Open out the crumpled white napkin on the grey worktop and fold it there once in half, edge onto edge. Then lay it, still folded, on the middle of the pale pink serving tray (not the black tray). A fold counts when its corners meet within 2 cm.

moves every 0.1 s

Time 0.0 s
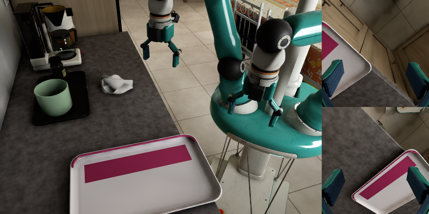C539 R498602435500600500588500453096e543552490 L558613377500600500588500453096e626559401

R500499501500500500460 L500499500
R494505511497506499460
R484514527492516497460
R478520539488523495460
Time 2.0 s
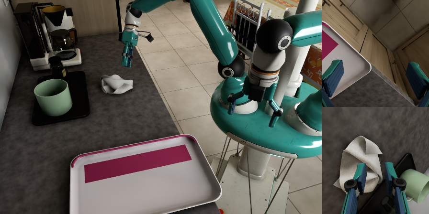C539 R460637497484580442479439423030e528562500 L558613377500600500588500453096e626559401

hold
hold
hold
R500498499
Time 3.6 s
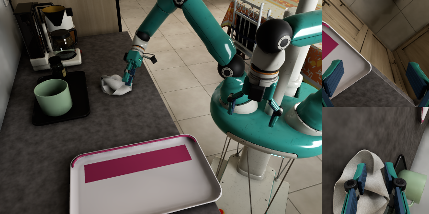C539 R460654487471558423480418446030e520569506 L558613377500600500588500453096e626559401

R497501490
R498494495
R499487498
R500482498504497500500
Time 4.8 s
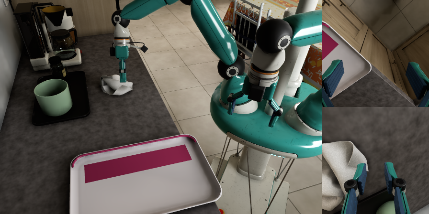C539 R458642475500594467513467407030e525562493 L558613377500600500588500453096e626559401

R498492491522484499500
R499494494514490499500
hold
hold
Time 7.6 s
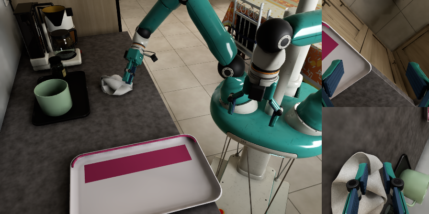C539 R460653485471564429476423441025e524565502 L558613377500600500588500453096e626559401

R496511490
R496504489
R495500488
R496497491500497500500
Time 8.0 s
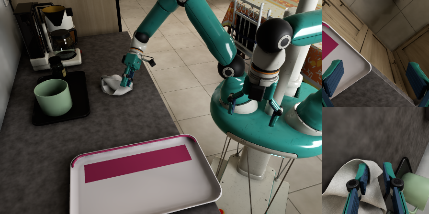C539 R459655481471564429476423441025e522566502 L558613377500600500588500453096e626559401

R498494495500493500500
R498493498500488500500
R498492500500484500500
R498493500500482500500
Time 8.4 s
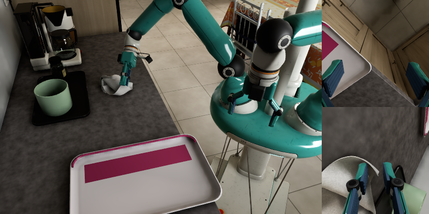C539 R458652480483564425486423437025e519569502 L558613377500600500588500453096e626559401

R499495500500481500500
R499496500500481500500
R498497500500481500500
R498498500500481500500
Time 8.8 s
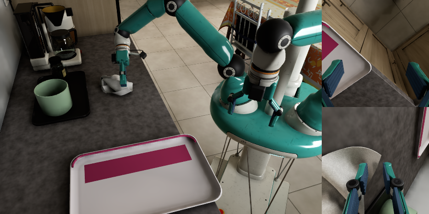C539 R457651480508565424507424436025e512576503 L558613377500600500588500453096e626559401

R499498500500482500500
R500499500500489500500
hold
hold
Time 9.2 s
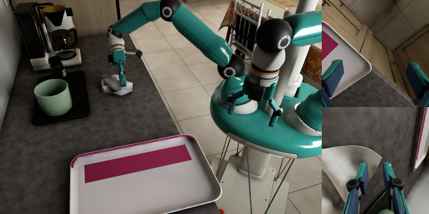C539 R457651480518565426515424437025e507581503 L558613377500600500588500453096e626559401

R500498500
hold
hold
hold
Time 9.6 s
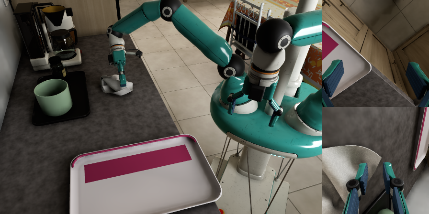C539 R457650479518565426515424437025e508580503 L558613377500600500588500453096e626559401

R499498501
hold
R500499500
hold
hold
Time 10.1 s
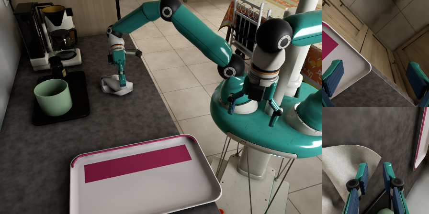C539 R456650479518565426515424437025e508581503 L558613377500600500588500453096e626559401

R501493500510499500513
R503489500520498501500
R504487498525497501500
R504490497525497501500
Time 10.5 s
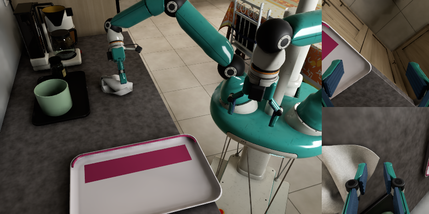C539 R457647479519580444517441421031e512574498 L558613377500600500588500453096e626559401

R503494496525497501500
R504496494524497501500
R504498492524496502500
R504501492524496502500
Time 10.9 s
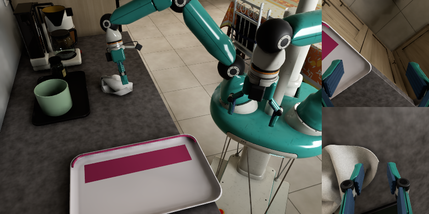C539 R459646476519596477523473406038e516567490 L558613377500600500588500453096e626559401

R504507494519497501500
R504513496514498501500
R505517498510499501500 L500499501
R505518498508499501500
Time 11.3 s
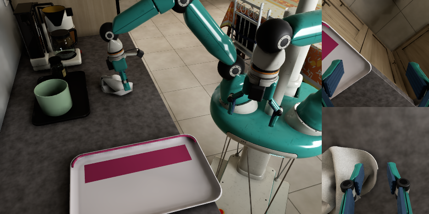C539 R461651474517599501526496404038e517567486 L558613377500600500588500453096e626559401

R503511499
hold
hold
hold
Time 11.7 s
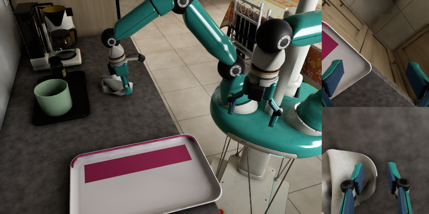C539 R461654474517598505527500404038e516567485 L558613377500600500588500453096e626559401

hold
R500499500500500500462
hold
hold
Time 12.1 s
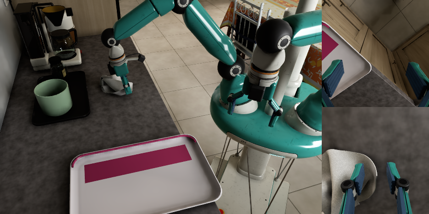C539 R461654474517598504527500404037e516567485 L558613377500600500588500453096e626559401

hold
hold
hold
hold
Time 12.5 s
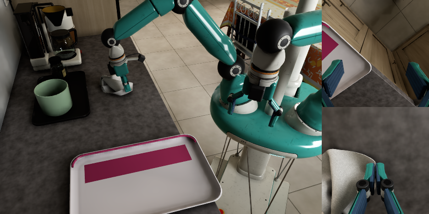C539 R461654474517598504527500404002e516567485 L558613377500600500588500453096e626559401

hold
hold
R505484495499506503500 L497503502505494502476
R510468488498512506500 L494506504511489504500
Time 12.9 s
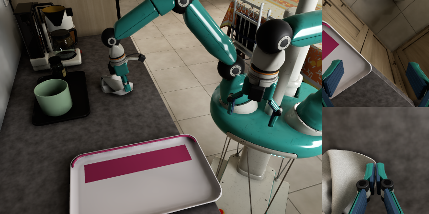C539 R462652473515599503523500403002e518565485 L557614378499600503590502456096e626559400

R512461485497514507500 L494508504513487505500
R512462485497515507500 L493508504513486505500
R512465484497515506500 L492508505513486505500
R513466482497515506500 L492507504513487506500
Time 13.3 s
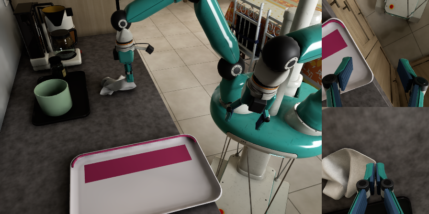C539 R467636466504600497502497400002e531557487 L554618380489597521596515477072e626561396

R515468480497515506500 L493507504513487506500
R516471480498515506500 L493507505514487505500
R516474478498516506500 L493507505513486505500
R517475476498516506500 L493507505513486505500
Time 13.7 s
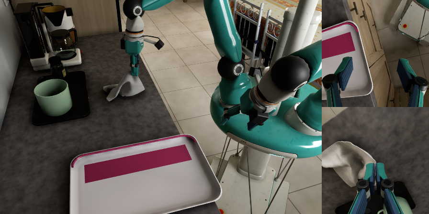C539 R474624457493600495479493402002e542553490 L551622381476590536597526500072e629562392

R518476475498515505500 L494507505513487505500
R519477475498515505500 L494507505513487505500
R518477474498516505500 L493507506513487505500
R518477474498516505500 L493506506513486505500
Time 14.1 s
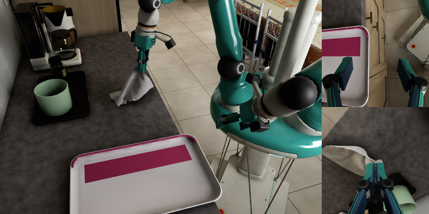C539 R482614446484599495458489410002e547552494 L548626384462580547592530525072e632562389

R518477475498516506500 L494506506513486505500
R518477475498516506500 L495506506513486506500
R519477475498516505500 L495507507513487506500
R519477474499516505500 L494507507513487505500
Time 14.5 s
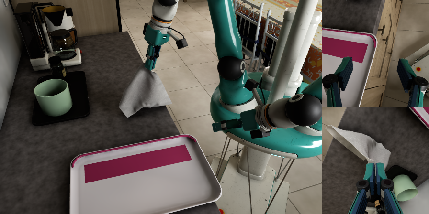C539 R490604435474597498440482422002e547552495 L545629386445566552582530549072e635562388

R518477474499516505500 L494506507513487505500
R518478475498516505500 L495506507513487505500
R517476477498516506500 L495506507513486505500
R515474479499515506500 L495506507513486505500
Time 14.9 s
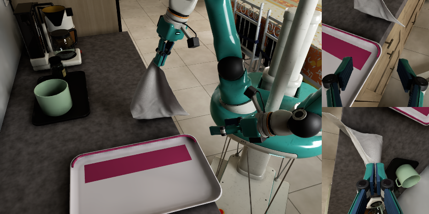C539 R497595425467594502427476437002e543552488 L543632389432553551570524567072e637563386

R512473483499513505500 L495506507513487505500
R508472487499511504500 L494506506513487505500
R505470492500509504500 L494506507513486505500
R504469495500508504500 L495506507513486505500
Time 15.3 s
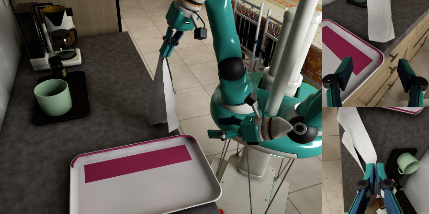C539 R502582418460591508418469453002e542552479 L540635392418536544551512585072e636564385

R503469496500508504500 L495506506513487505500
R502471497500507504500 L495505505512488505500
R501482498 L497503503507492503500
R500493500501501501500
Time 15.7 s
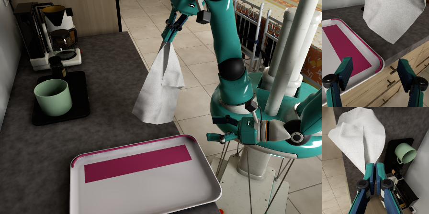C539 R503571416457589512415464460002e543552471 L538638394409525534535500594072e633566383

L500498501
hold
hold
hold
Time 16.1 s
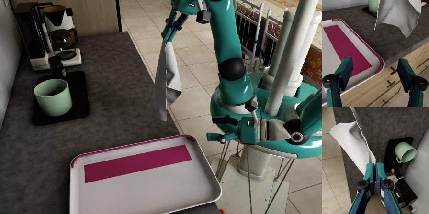C539 R503571416456589513416464460002e543552471 L538638394409524534535500594072e633566383

hold
L500498501
hold
hold
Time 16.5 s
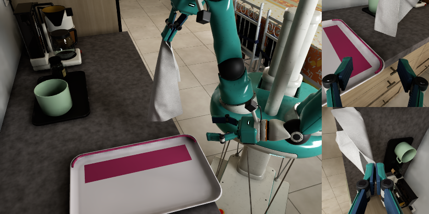C539 R503571416456589512416464460002e543552471 L538638394409524534535500594072e633566384

hold
hold
hold
hold
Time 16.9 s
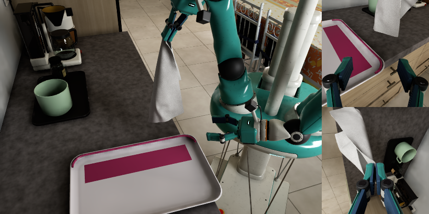C539 R503571416456589512416464460002e543552471 L538638394409524534535500594072e633566384

hold
hold
hold
hold
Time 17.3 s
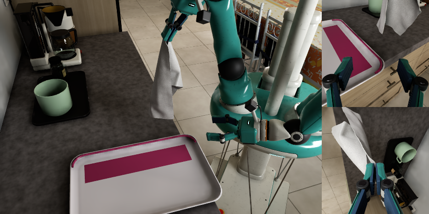C539 R503571416456589512416464460002e543552471 L538638394409524534535500594072e633566384

hold
hold
hold
hold
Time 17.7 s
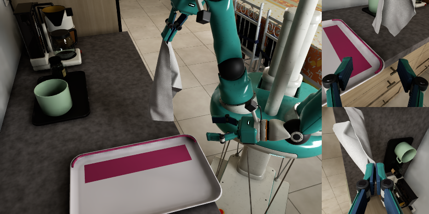C539 R503571416456589512416464460002e543552471 L538638394409524534535500594072e633566384

hold
hold
hold
hold
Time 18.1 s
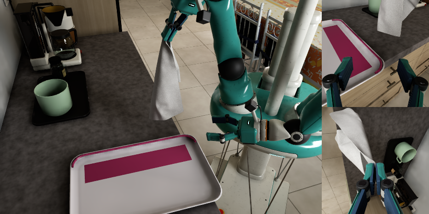C539 R503571416456589512416464460002e543552471 L538638394409524534535500594072e633566384

hold
hold
hold
hold
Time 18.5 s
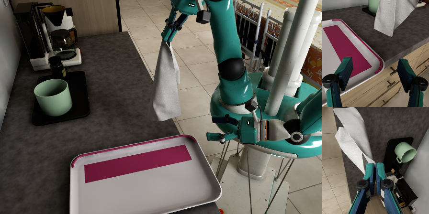C539 R503571416456589512416464460002e543552471 L538638394409524534535500594072e633566384

hold
hold
hold
hold
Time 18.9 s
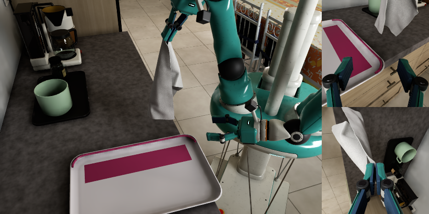C539 R503571416456589512416464460002e543552471 L538638394409524534535500594072e633566384

hold
hold
hold
hold
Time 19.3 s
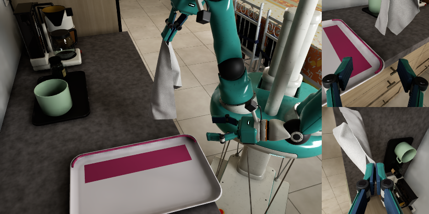C539 R503571416456589512416464460002e543552471 L538638394409524534535500594072e633566384

hold
hold
hold
hold
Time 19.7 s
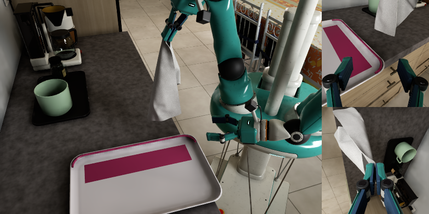C539 R503571416456589512416464460002e543552471 L538638394409524534535500594072e633566384

hold
hold
hold
hold
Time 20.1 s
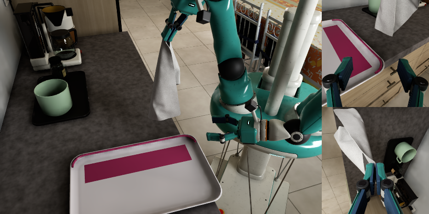C539 R503571416456589512416464460002e543552471 L538638394409524534535500594072e633566384

hold
hold
hold
hold
